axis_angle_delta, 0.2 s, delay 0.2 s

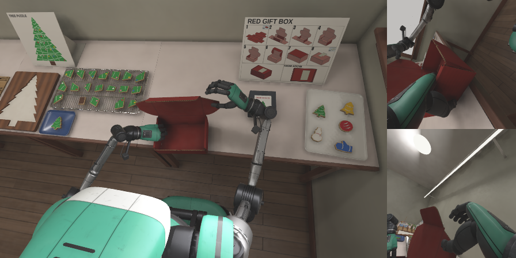R 563 -140 1046, 7 94 -32, 31 28 91, 54, tips 15 12 125, 21 81 125, 4 81 125, -13 82 122, -27 84 109. L 473 117 822, 44 -4 -90, 3 100 -3, 3, tips 14 -40 123, 20 -59 124, 3 -58 125, -13 -57 121, -27 -58 109. Base. Camera 149 -210 1764, 36 16 -92, 13 -98 -12

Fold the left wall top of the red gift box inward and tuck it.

right position: -0.1 -4.1 0.2; rotation: 0.04 0.84 -0.54 11.8; gripper: 5.4; thumb: 0.0 0.0 0.0; index: 0.0 0.0 0.0; middle: 0.0 0.0 0.0; ring: 0.0 0.0 0.0; little: 0.0 0.0 0.0
left position: -0.1 0.0 -1.0; rotation: 0.23 0.49 -0.84 0.4; gripper: 0.0; thumb: 0.5 -2.6 -1.2; index: 0.0 1.2 -0.4; middle: 0.1 0.7 -0.3; ring: 0.0 0.2 -0.1; little: 0.0 0.0 0.0
base: 0.0 0.0 0.0
